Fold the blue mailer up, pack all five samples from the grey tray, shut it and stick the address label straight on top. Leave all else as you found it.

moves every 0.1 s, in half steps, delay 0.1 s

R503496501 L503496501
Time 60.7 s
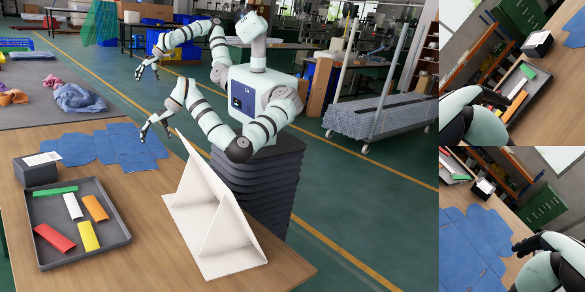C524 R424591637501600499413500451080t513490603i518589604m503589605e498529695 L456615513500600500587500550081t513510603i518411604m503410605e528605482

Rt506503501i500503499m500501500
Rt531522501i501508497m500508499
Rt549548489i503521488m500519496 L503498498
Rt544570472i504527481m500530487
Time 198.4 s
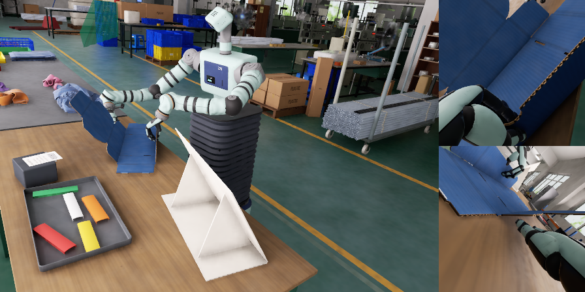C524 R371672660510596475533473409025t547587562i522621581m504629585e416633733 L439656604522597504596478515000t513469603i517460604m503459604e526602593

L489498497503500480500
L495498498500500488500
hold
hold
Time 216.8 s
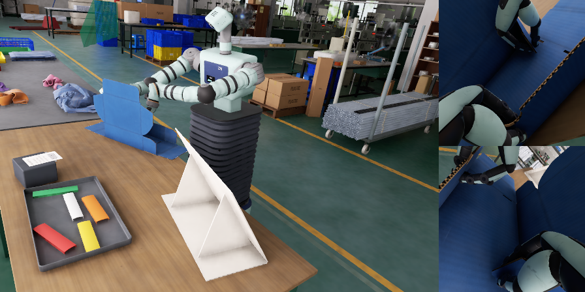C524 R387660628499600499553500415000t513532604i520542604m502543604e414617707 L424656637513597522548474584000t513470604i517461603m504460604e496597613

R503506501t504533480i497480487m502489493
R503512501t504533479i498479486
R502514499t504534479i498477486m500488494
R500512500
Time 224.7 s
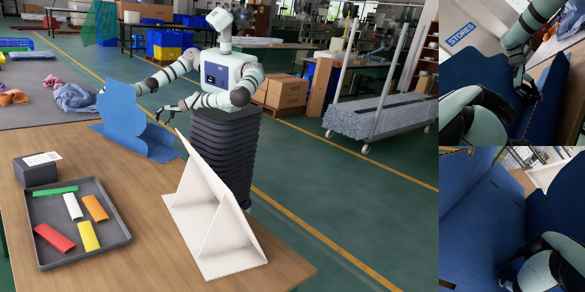C524 R387662628499600499553499415000t513532603i517541604m504541604e414617706 L445642629457590491589544512031t513482604i517439605m503438605e533590587

L543506483490528515500t500496500i500505500m500504500
L544506484490526515500t500496500i500505500m500504500
R503512505 L543508483493526516500t500496500i500505500m500504500
L539516483494528517500t500496500i500505500m500504500
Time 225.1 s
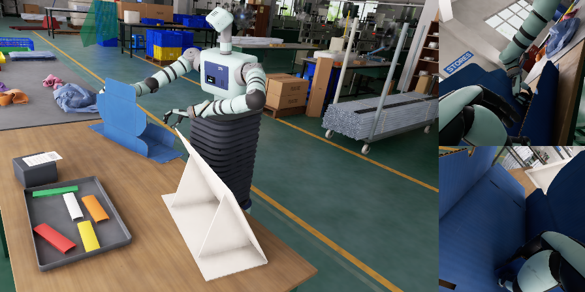C524 R387662628499600499553499415000t513532603i517541604m504541604e414617706 L454644625445583494583554491021t513478605i517445605m503443605e549591585

L533522481494526517500t500496500i500505500m500504500e568536510
L522524483494522515500t500496500i500505500m500504500e557546516
L511518499499524514500t500495500i500505500m500504500e556580530
L509520500498522513500t500495500m500504500e573632565
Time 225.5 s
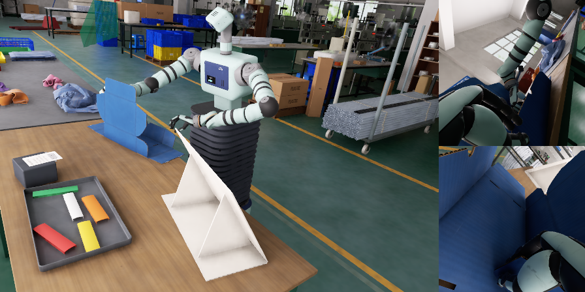C524 R387662628499600499553500415000t513532603i517541604m504541604e414617706 L460649622435576502573563473012t513473605i517451605m503447605e565598587

L513536479494514506500t500495500m500504500e574670607
L522538465494512506500m500504500e554658625
L526532472496516514500t500495499i500504499m500501500
L516524484497516515500t500499500i501500500m500501500
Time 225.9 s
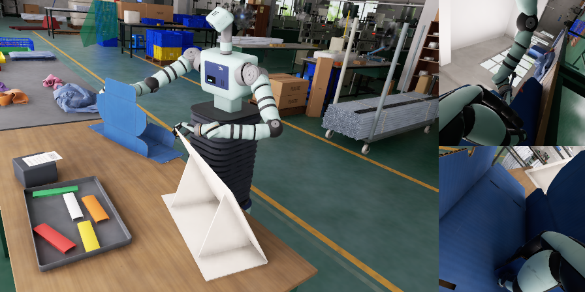C524 R387662628499600499552500415000t513532603i517541604m504541604e414616706 L464656618432572509565566462003t513468605i517454605m503452605e579628606

L506516490499512510500i500499500m500501500
L500508496498506505500
hold
Lt500501500
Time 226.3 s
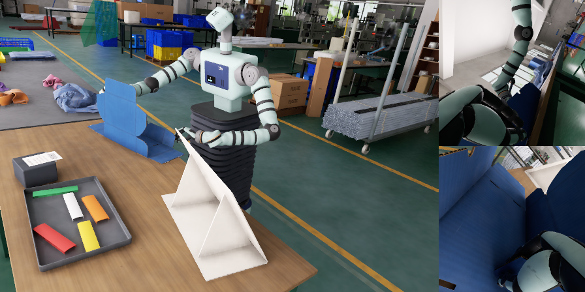C524 R387662628499600499553500415000t513532603i517541604m504541604e414616705 L466660615428568513557570456002t513467605i518454605m503453605e579637615

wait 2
L501498502
L496500497
L490502490
L485504481502500499500
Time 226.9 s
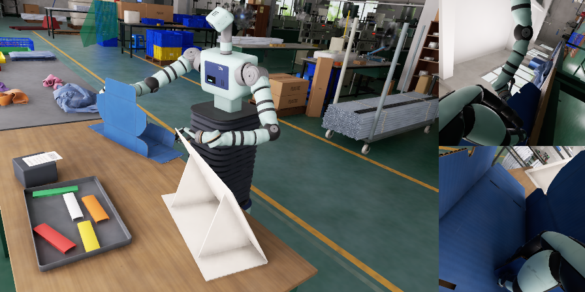C524 R387662628499600499553500415000t513532603i517541604m504541604e414616705 L465660615427568513557570456002t513468605i517453605m503453605e578637615

L479506475
L479502471504504495500
L480496468509506491500
L477492467509508491500
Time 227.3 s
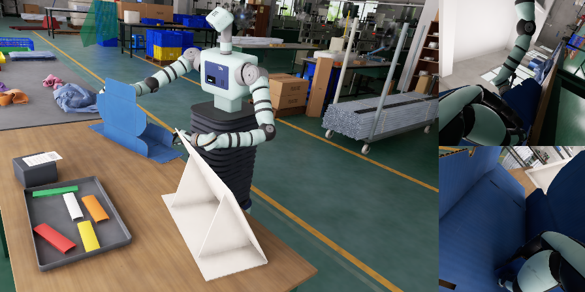C524 R387662628499600499553500415000t513532603i517541604m504541604e414616705 L461661609430569517558570457002t513468605i517453605m503453605e572636612

L472492467509508491500
L468492472508508489500
L465492478508508489500m500500501
L468492484506508490500
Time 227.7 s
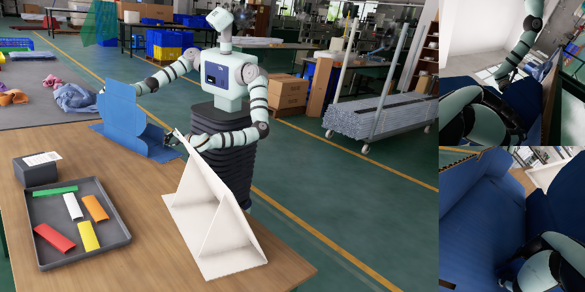C524 R387662628499600499553500415000t513532603i517541604m504541604e414616706 L455660602436572526560568458002t513468605i517453605m503454605e563632605

L476492490503506494500
L486492496
L495494498501500497500
hold
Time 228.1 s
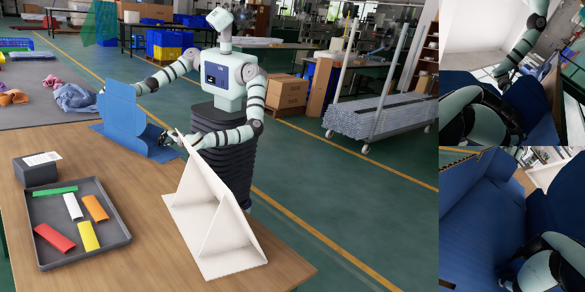C524 R387662628499600499553500415000t513532603i517541604m504541604e414616706 L451659600440574531561567457002t513468605i517453605m503454605e555629602

L500498500500500500500
hold
hold
L488498502502504499500
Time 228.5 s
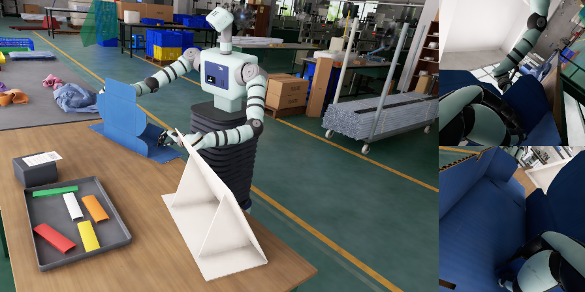C524 R387662628499600499553500415000t513532603i517541604m504541604e414616706 L451659600440574531561567457002t513468605i517453605m503454606e555629602

L476498502505508497500
L468498504506512494500
L463498507506514494500m501499500
L461496513504514495500
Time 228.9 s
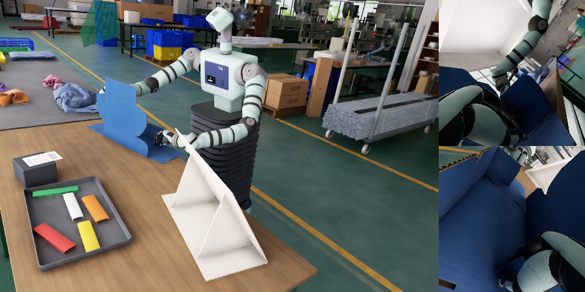C524 R387662628499600499553500415000t513532603i517541604m504541604e414616706 L445659601445574538560567456002t513468605i517453605m503454606e547627601

L463498516501516497500m500498500
L468502520499520498500m500498500
L472502523500522500500
L479502521500518500500m500499500
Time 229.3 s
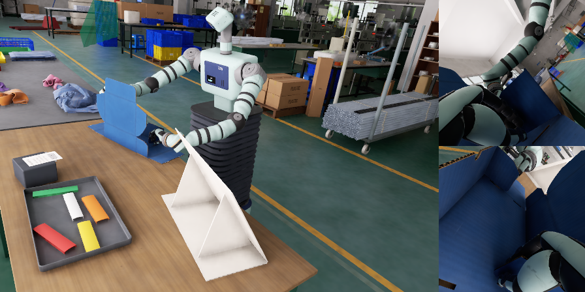C524 R387662628499600499553500415000t513532603i517541604m504541604e414616706 L438659605452574547554567449002t513468605i517453605m504453605e533623602

L486502517499512498500
L494500510499506498500m499500500
Lm499501500
Lm500501500
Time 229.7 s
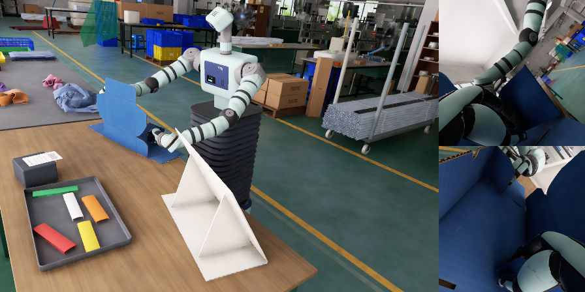C524 R387662628499600499553499415000t513532603i517541604m504541604e414616706 L435660607456574550550567445002t513468605i517454605m503452605e524620604

hold
L502496499i501499501
L509494491499498498500
L519492480496494497500
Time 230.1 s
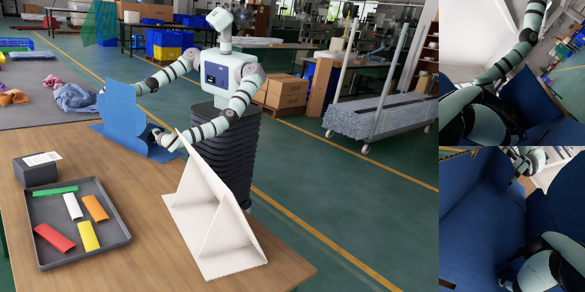C524 R387662628499600499553499415000t513532603i517541604m504541604e414616706 L436660607456575550550567445002t513468605i518454605m504453605e524620604

L528492473495490496500i500499500
L532492466495486496500
L531494462494486494500i500500499
L526494460492484491500
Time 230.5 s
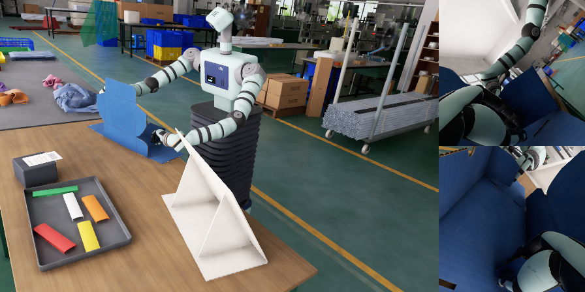C524 R387662628499600499553500415000t513532603i517541604m504541604e414616706 L442659600455578543557563447002t513468605i518453606m504453605e533621600

L514496460489482485500
L503498460488482484500
L497498458487480482500
L497500458485480481500
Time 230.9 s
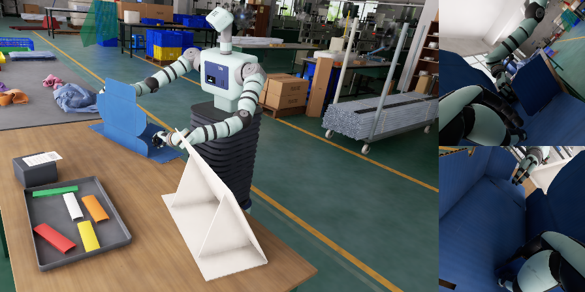C524 R387662628499600499553500415000t513532603i517541604m504541604e414616706 L444659590459586531570552451002t513468605i518453605m504453605e539618596

L496508461486482483500
L497514465489484485500
L498518480494490490500
L500518496
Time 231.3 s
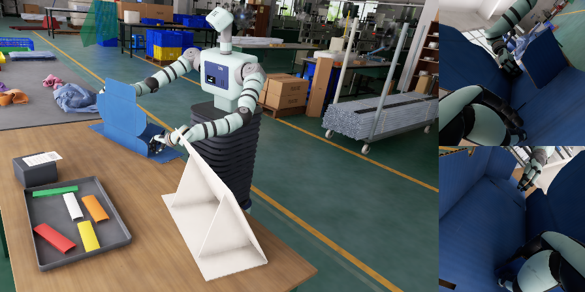C524 R387662628499600499553500415000t513532603i517541604m504541604e414616706 L444662581467592519582538457002t513468605i518453605m504453605e538614594

L499510503
hold
Lt499504501
hold
L500504504t499505501
L505504509498498501500
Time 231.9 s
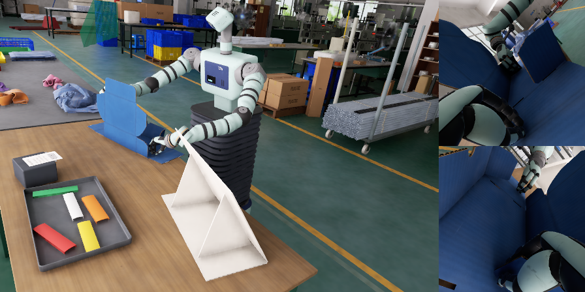C524 R387662628499600499553500415000t513532603i517541604m504541604e414616706 L444663581467593518582537457000t513465603i518453605m504453605e538614594

L509502516500494500500t499506502
L514502522500490500500t500507502e536518503
L518502529500488500500t502508503
L521502529500488500500t504508503
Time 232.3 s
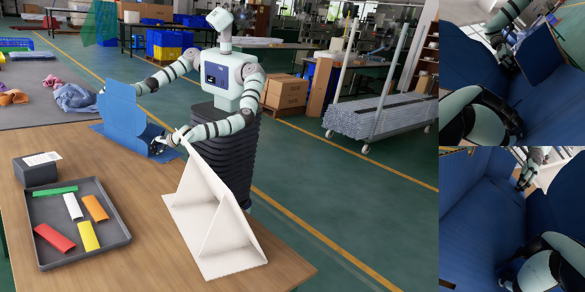C524 R387662628499600499553499415000t513532603i517541604m504541604e414616706 L446663583466593515584537461000t509465603i518453605m504453605e543616594

L519502530502490499500t505508503
L519504530502488499500t505509502
L519506530503488501500t506509502
L515506526503492501500t507509502
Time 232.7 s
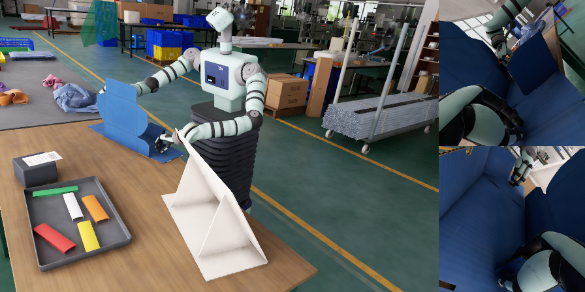C524 R387662628499600499553499415000t514532603i517541604m504541604e414616706 L450663589465593512588537469000t510466604i518453605m504453605e552617594

L509504520500494500500t507510502
Lt507510503
L501504506502500499500t507510503
hold
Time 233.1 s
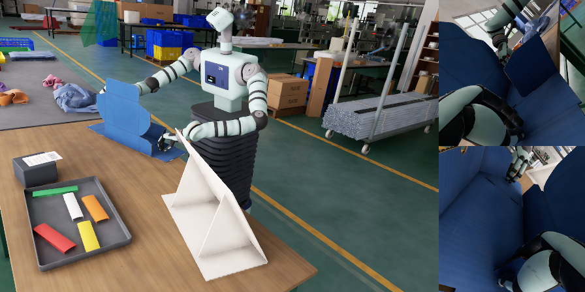C524 R387662628499600499553500415000t514532604i517541604m504541604e414616706 L452663592464593510589537474001t512467604i518453605m504453605e557617594

L501506506
L501506506502502499500t507510502
L504502500504508503500t507511502
L508498493505516509500
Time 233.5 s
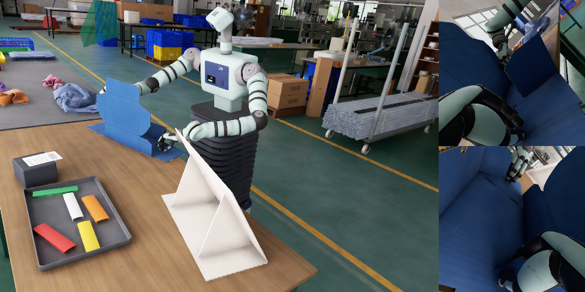C524 R387662628499600499553500415000t514532604i517541604m504541604e414616706 L452663592464593510589537473001t512467604i518453605m504453605e557617594

L511492487505522513500
L514488483507526517500t500509502
L513488479512526521500t498505501
L516488475514524522500t496498500
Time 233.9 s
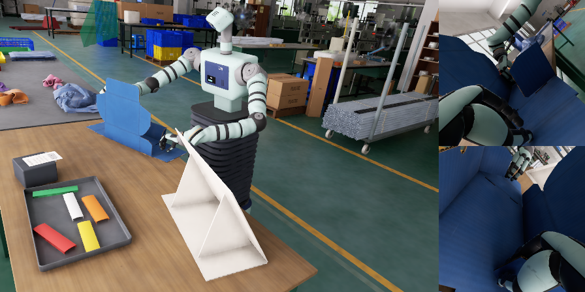C524 R387662628499600499553500415000t514532604i517541604m504541604e414616706 L454661590458589520580547462009t519475606i518453605m504453605e555620595

L518490474515522523500t495493498
L519490476515520523500t496492498
L514492481513514518500
L507494487507510512500
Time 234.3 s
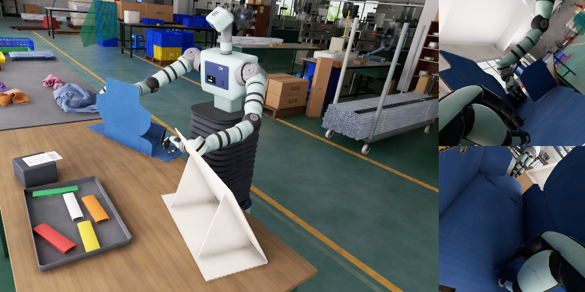C524 R387662628499600499553500415000t514532604i517541604m504541604e414616706 L458659584448576538563564456006t514471605i518453605m504453605e549621597

L503496494t499498500
hold
L499498503500500500500
hold
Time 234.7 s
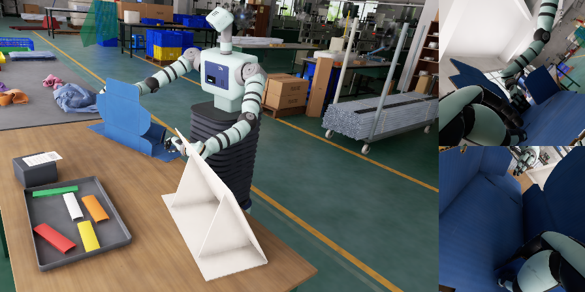C524 R387662628499600499553500415000t514532604i517541604m504541604e414616706 L459658582445572543557569456002t513468605i518453605m504453605e545620596

hold
R503510505 B501500500
R505510509 B503500500
R509512511 B506500500
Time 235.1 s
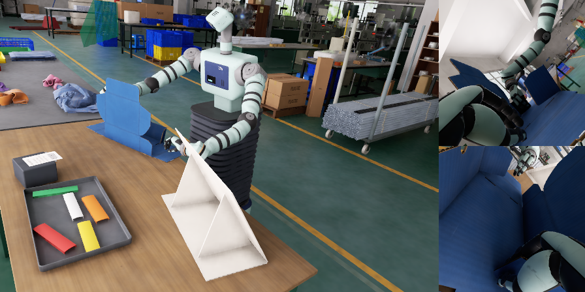C524 R387662628499600499553500415000t513532604i517541604m504541604e414617706 L459658582445572543557570456002t513468605i518453605m504453605e545621596

R512512514 B508500500
R514510517 B509500500
R516510521 B511500500
R520512523 L500498500 B513500500
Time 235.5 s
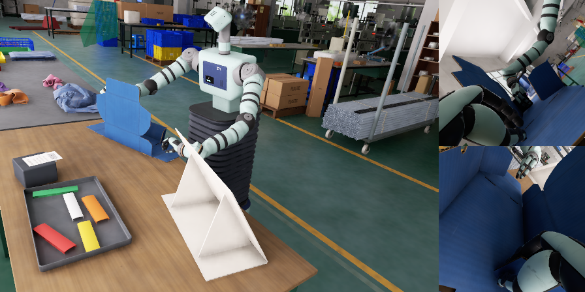C524 R387662628499600499553500415000t513532604i517541604m504541604e412620708 L456658580445572543557569456002t513468605i518453605m504453605e543621594

R521512525 B514500500
R521510525 B515500500
R524510526 B515500500
R524512526 B515500500
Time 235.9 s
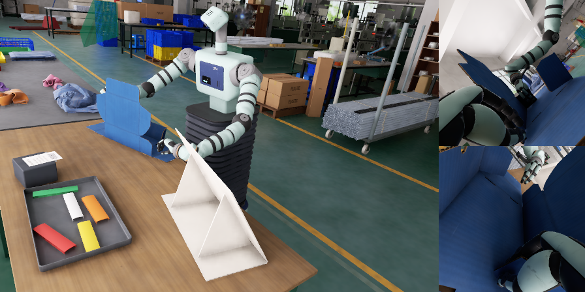C524 R387662628499600499553500415000t513532604i517541604m504541604e408625710 L452658575445572543557569456002t513468605i518453605m504453605e538620590

R522510527 B515500500
R521510525 B514500500
R520510523e513522518 B513500500
R519510521e513520515 B512500500
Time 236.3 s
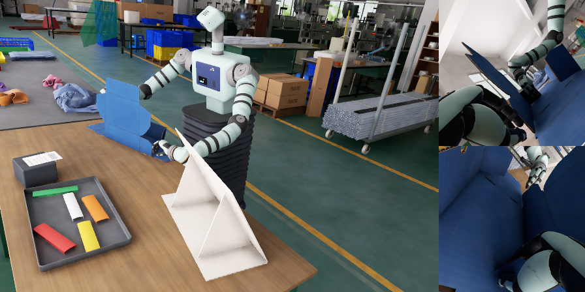C524 R387662628499600499553500415000t513532604i517541604m504541604e404629712 L447658570445572543557569456002t513468605i518453605m504453605e534620585

R515512519 B511500500
R514510517 B509500500
R511510515 B507500500
R508510509 B504500500
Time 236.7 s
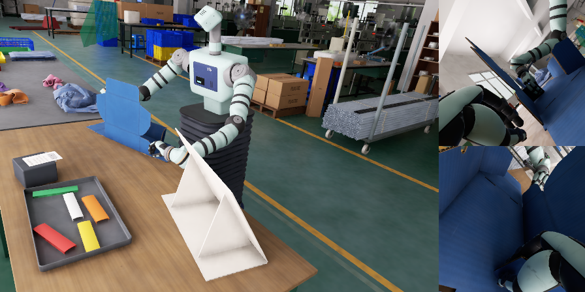C524 R387662628499600499553500415000t513532604i517541604m504541604e402632712 L444658567445572543557569456002t513468605i518453605m504453605e531620582

R504510507 B502500500
Rt505536478i498479487
hold
hold
R498498501500500500500t504535479i498480488m501489493
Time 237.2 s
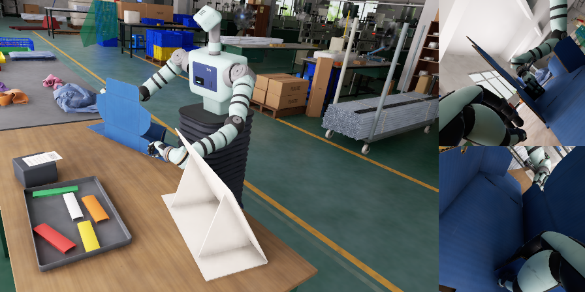C524 R387662628499600499553500415000t513532604i517541604m504541604e401632712 L444658566445572543557569456002t513468605i518453605m504453605e530620581

R498504501t502518492i499490495m500494497
R501510502t500499500i500499500m500499500
R502514503i500501500m500501500
R499518503t500499500i501502500m501502500
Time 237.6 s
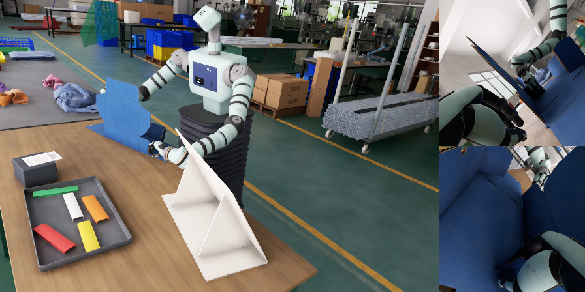C524 R387662628499600499553499415000t513531604i517542604m503541604e401632712 L443658566445572543557569456002t513468605i518453605m504453605e530620581

Rt500499500i500502500m500502500
Ri500502500m500502500
Rt500498500m500502500
Ri500502500
